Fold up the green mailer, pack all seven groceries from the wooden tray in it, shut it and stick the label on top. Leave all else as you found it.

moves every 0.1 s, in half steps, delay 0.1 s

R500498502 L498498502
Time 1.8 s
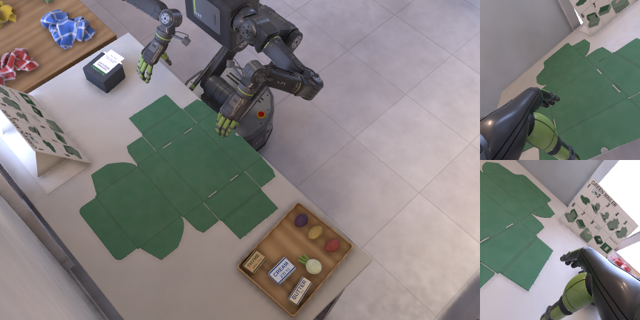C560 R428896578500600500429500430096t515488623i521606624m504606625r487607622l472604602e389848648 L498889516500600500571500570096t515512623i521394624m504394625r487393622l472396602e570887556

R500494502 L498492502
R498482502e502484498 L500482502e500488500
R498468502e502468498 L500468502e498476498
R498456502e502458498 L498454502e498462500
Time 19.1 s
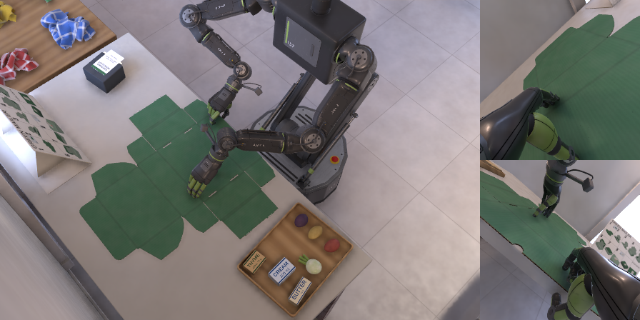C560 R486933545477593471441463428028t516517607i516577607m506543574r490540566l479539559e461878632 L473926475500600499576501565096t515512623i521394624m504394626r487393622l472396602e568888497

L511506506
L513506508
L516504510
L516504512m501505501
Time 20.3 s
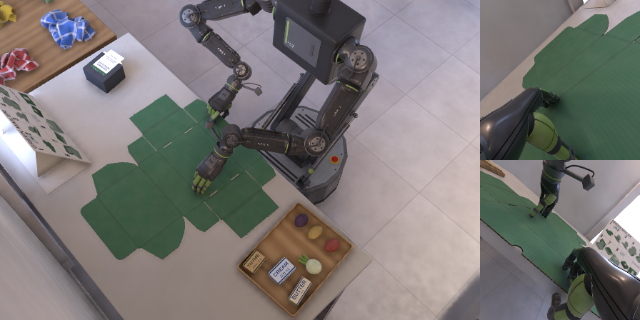C560 R486933545477593471441463428028t516517607i516577607m506543574r490540566l479539559e461878632 L477926479500600499576501565096t515513623i521394624m504392625r487393622l472396602e572891496

Lm499508502
hold
R498498498 Lt500499500m500509502
R495498495 Lm500509502
R493496493
R495496493
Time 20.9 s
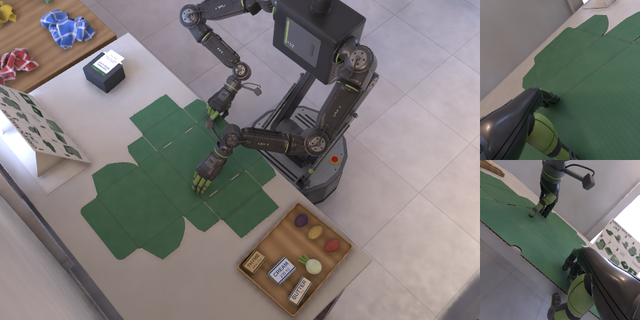C560 R485933544477593471441463428028t516517607i516577607m506543574r490540566l479539559e461878632 L477926479499600499576501565096t515512623i521394624m504392625r487393622l472396602e572891496

R497494496 Lm500509501
R500490500
R500486500
R500486500
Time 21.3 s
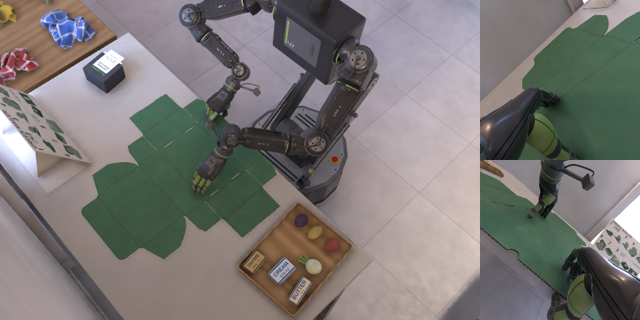C560 R484932543477593471441463428029t516516607i516577607m506543574r490540566l479539559e461878632 L477926479499600499576501565096t515512623i521394624m504395625r487393622l472396602e572891496

R498484498
R498484498
R495482495 Lm500506501
R493480491
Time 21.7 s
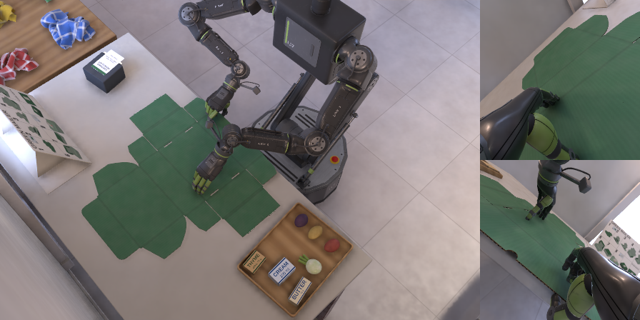C560 R484929544477593471441463428030t517515607i516577607m506543574r490540566l479539559e460876632 L477926479500600499576501565096t515513623i521394624m504395625r487393622l472396602e572891496

R488476490 Lm500505501
R486472486t498504497e491478495
R492474489500498500500t499503498
R495470491t499503498 Lt499498500
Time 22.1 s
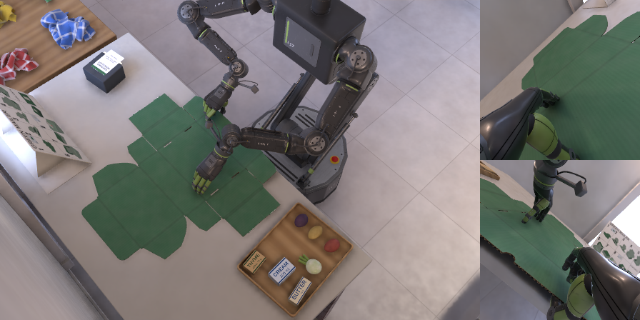C560 R481926542477593471441463428029t516516607i516577607m506543574r490540566l479539559e459874632 L477926479500600499576500565096t516513623i521394624m504395625r487393622l472396602e572890496

R493470493 Lm500504501
R493474491 Lt498497500m501504501
R497482492 Lt498496501m501504501
Lt497496501m501504501
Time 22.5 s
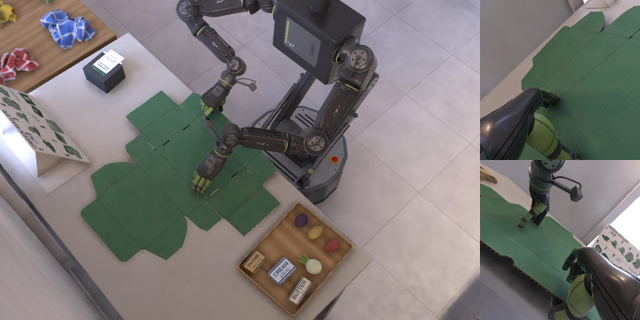C560 R480921541477593470442462428028t515517606i516577607m506543574r490540566l479539559e458871632 L477925479500600500576500566096t517512622i521394624m503394626r487393622l472396602e571890496

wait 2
Rt501500499 Lt496496501
hold
Lm502504501
hold
Lt495496500m502503501
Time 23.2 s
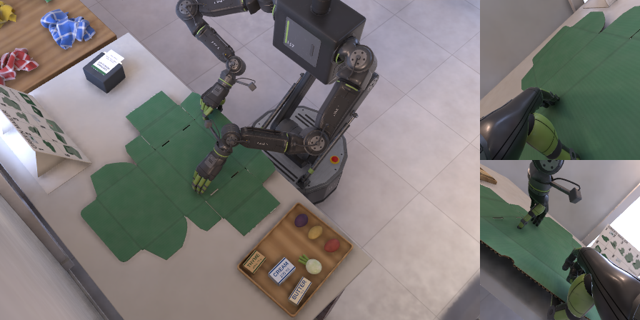C560 R479920540477593470442462428028t516517607i516577607m506543574r490540566l479539559e458870632 L477925479500600500575500566096t517512623i521394624m504394626r487393622l472396602e571890496

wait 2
Lm502504500
Lt495496500
hold
Lt494496501
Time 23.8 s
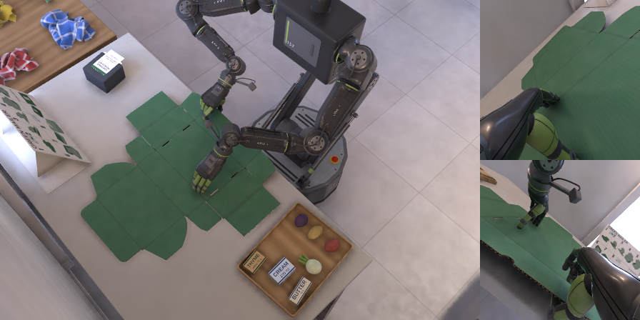C560 R479920540477593470442462428028t516517607i516577607m506543574r490540566l479539559e458870632 L477926479501600500575500566096t516511622i521394624m504393625r487393622l472396602e571890496

hold
Rt500500499
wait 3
Rt500500499 Lt495496500
hold
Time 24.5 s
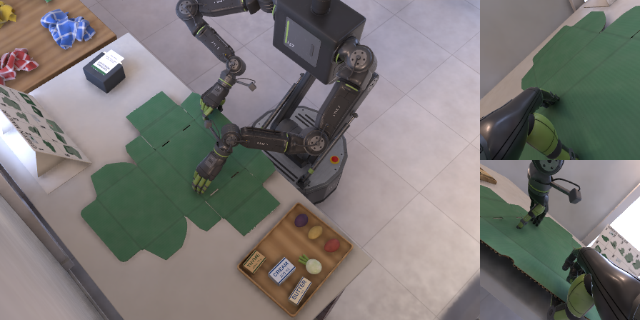C560 R479920540477593470442462428028t516516607i516577607m506543574r490540566l479539559e458870632 L477926479501600500575500566096t515511623i521394624m504394625r487393622l472396602e571890496

hold
Lm502504501
hold
Lt496496500
hold
Lt497495501
Lm502505502
hold
Lt497495501
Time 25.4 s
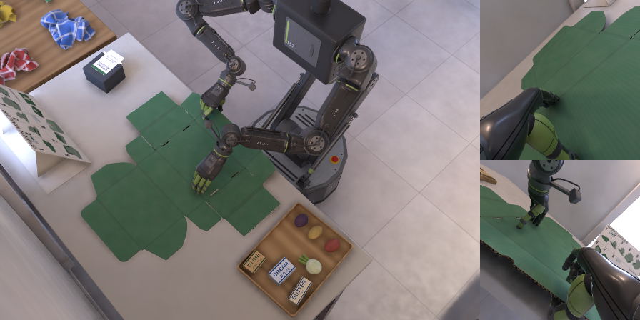C560 R479920540477593470442462428029t516516607i516577607m506543574r490540566l479539559e458870632 L477926479500600500575500566096t514511622i521394624m504394626r487393622l472396602e571890496

Lm502504501
L506512501
hold
Lt498495501m502504500
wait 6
Lm501504501
Lt498496501
hold
Rt499501499
hold
Lt499496500
hold
hold
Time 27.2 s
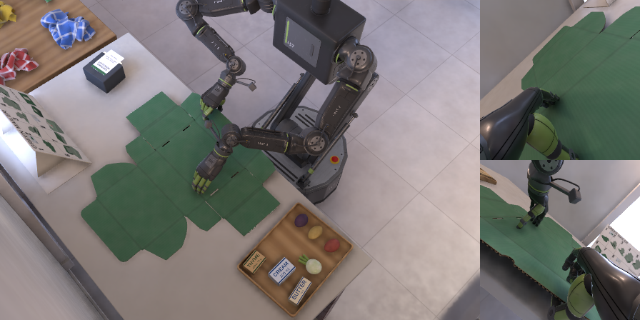C560 R479920540477593470442462428028t515516607i516577607m506543574r490540566l479539559e458870632 L477926479501600500575500566096t515511623i521394624m504393625r487393622l472396602e571890496

Lt498496501
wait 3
Rt501501499
Lt499496501
hold
L504514501
L504516501
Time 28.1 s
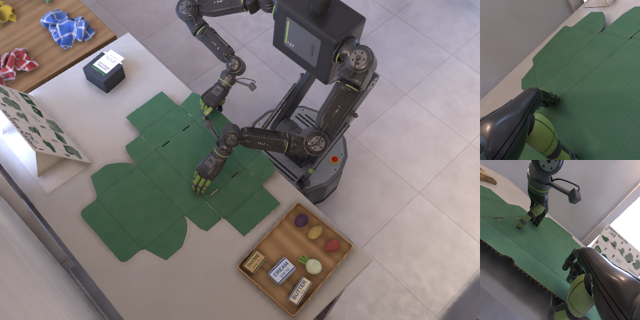C560 R479920540477593470442462428028t516517607i516577607m506543574r490540566l479539559e458870632 L477926479501600500575500566096t515511623i521394624m504394625r487393622l472396602e571890496

Lm501504500
L504518501500502500500
R497496494504500497500 L505520503
R492496489507500495500 L507522503
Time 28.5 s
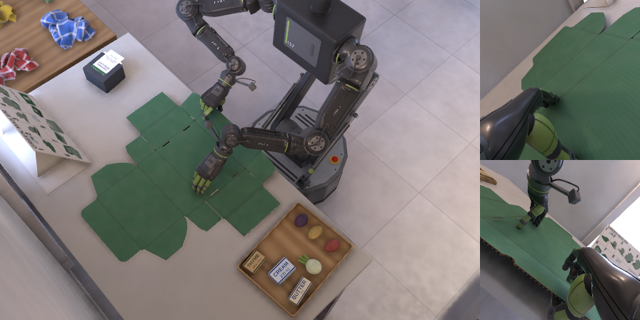C560 R479920540477593470442462428028t516517607i516577607m506543574r490540566l479539559e458870632 L477926478500600500576500566096t515512622i521394624m504394625r487393622l472396602e571890496

R490490487507500495500
R490482487507500495500t501500499 Lt500496500
R490480487509500495500 Lm502504502
R490480487509500493500
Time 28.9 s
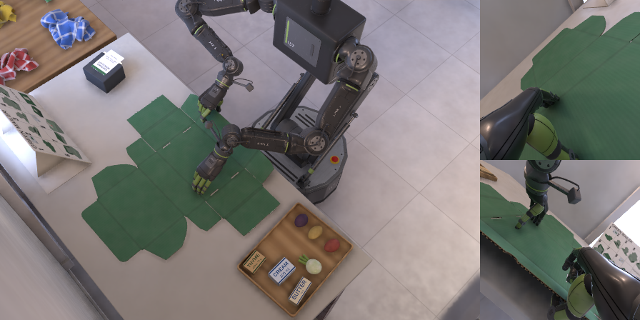C560 R477919538480595475441468426028t516517607i516577607m506543574r490540566l479539559e458868631 L477927479500600499576501565096t515511623i521394624m503394624r487393622l472396602e572891496

R490480485507502493500
R489480483507502495500
R489482483509500495500t500501499 Lm502505502
R492486487509500493500e496476486
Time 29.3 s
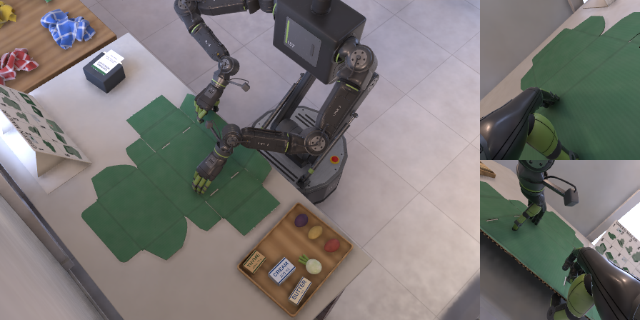C560 R475916536484597480439474425029t516516607i516577607m506543574r490540566l479539559e457864629 L477926479500600499576501565096t515511622i521394624m503393625r487393622l472396602e572891496

R495490491
hold
hold
hold
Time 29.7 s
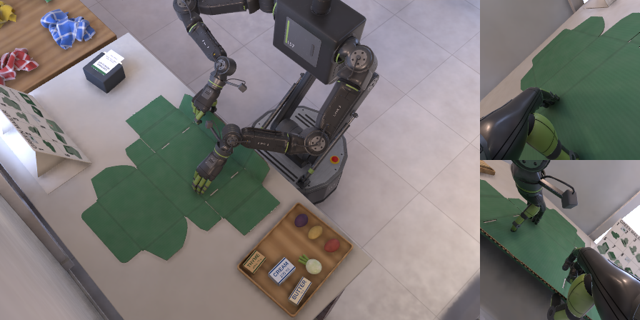C560 R474914535487598483439479424029t516516607i516577607m506543574r490540566l479539559e456861627 L477926479499600499575501566096t516511622i521394624m503393625r487393622l472396602e572891496

Lm503506501
hold
Lt498497500
hold
hold
Lt497497501
hold
hold
Lm503506502
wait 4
Lt496496500
hold
Rt500502498
hold
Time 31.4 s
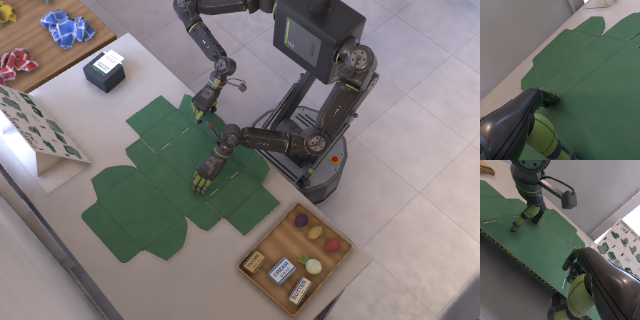C560 R474914535487598483439479424029t516516607i516577607m506543574r490540566l479539559e456861627 L477926479499600499575501566096t516511622i521394624m504393625r487393622l472396602e572891496

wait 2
Rt500500499 Lm503507501
hold
Rt500499499
hold
R502496500
Rt500499499
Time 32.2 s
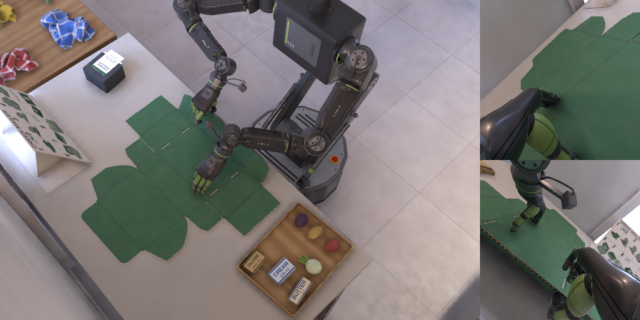C560 R474914535487598483439479424028t516517606i516577607m506543574r490540566l479539559e456861627 L477927479499600499575501566096t515510622i521394624m504393625r487393622l472396602e572891496

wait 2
R497496496
R493494491t499499499
R488490486
R485488482 Lm503507502
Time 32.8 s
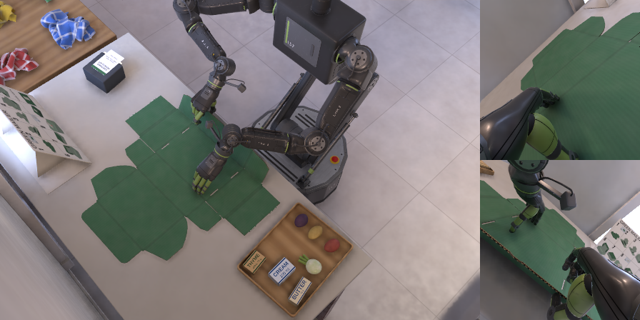C560 R473914534487598484439479424029t516516607i516577607m506543574r490540566l479539559e456861627 L477927479499600499575502566096t515510622i521394624m504393625r487393622l472396602e572891496

R482488478 Lm503508502
R481488479 Lt497498500
R479488479t500501499
R478490477
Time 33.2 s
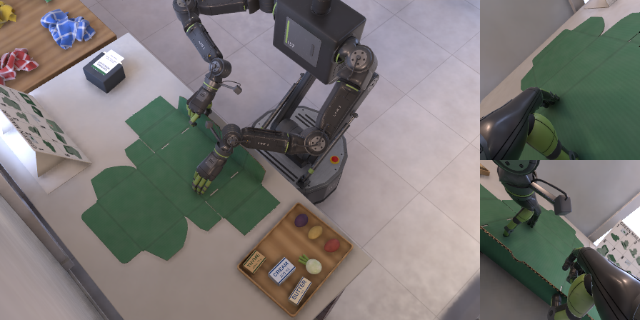C560 R469912530487598484439479424029t515516607i516577607m506543574r490540566l479539559e456860625 L477927479499600498575502566096t515510622i521394624m504393625r487393622l472396602e572891496

R478492477
R478494477
R479498479e500492488
R479498479t500501499
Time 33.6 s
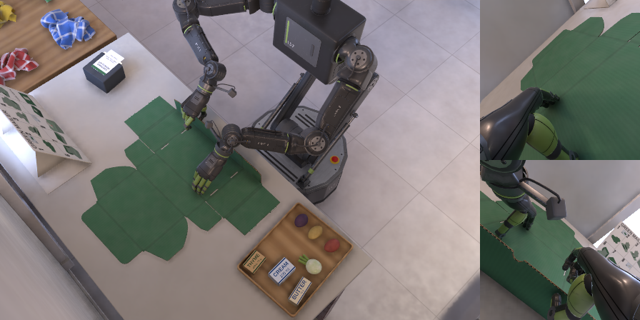C560 R464911525487598484439479424029t516516607i516577607m506543574r490540566l479539559e456859623 L477927479499600498575502566096t515510622i521394624m504393625r487393622l472396602e572891496

R481500481
R481504483t500502499
R483506484
R488506488 Lm503509501
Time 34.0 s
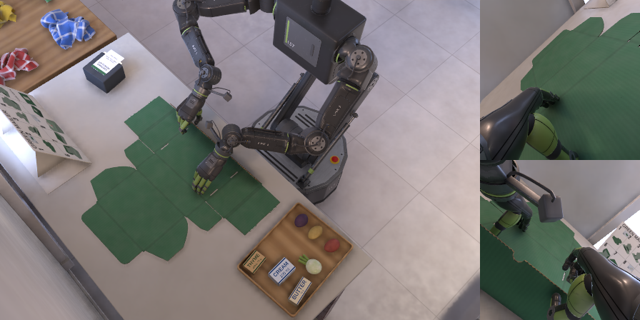C560 R460911522487598484439479424029t516516607i516577607m506543574r490540566l479539559e456859621 L477927478499600498575502566096t515510622i521394624m504393625r487393622l472396602e572891496

R495504493
R497502496
R500500498 Lm503509502
hold
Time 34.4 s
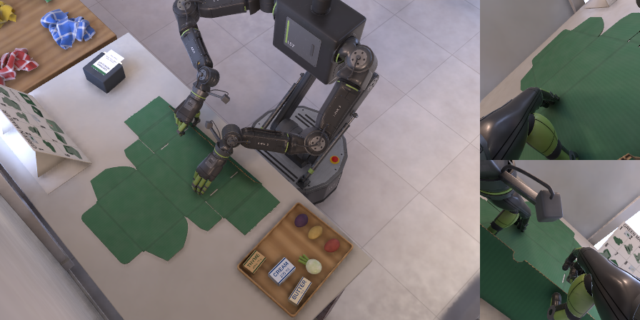C560 R459912520487598484439479424028t516517607i516577607m506543574r490540566l479539559e456859620 L477927478499600499575502566096t515510622i521394624m504393625r487393622l472396602e572891496

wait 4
Lm503510502
Rt499500499
hold
R502500502
R507496507
R514494512
R519494517t500499500
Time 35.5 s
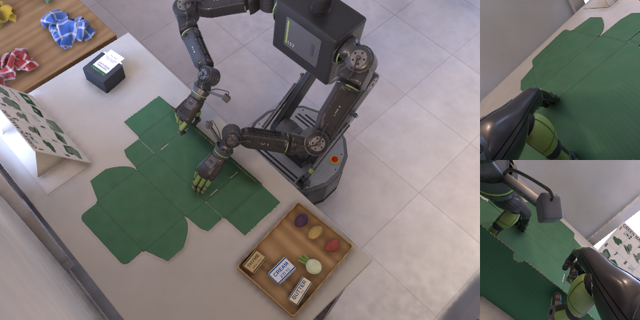C560 R460911521487598484439479424028t516517606i516577607m506543574r490540566l479539559e456859620 L477927478499600498575502566096t515510622i521394624m504393625r487393622l472396602e572891496

R523496521
R524498523
R524500523e498496512
R526502522
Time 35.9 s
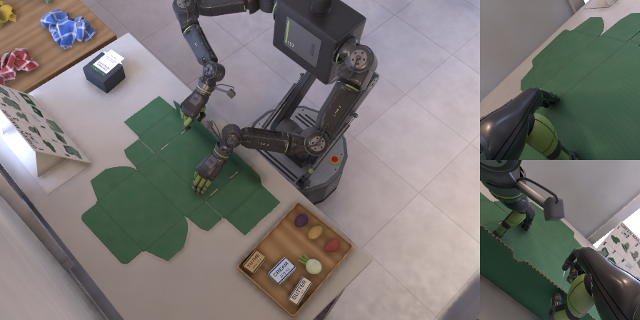C560 R464911526487598484439479424028t516516607i516577607m506543574r490540566l479539559e456859623 L477927478499600498575502566096t515510622i521394624m504393625r487393622l472396602e572891496

R525502520
R521504519
R516506514 Lm503510502
hold
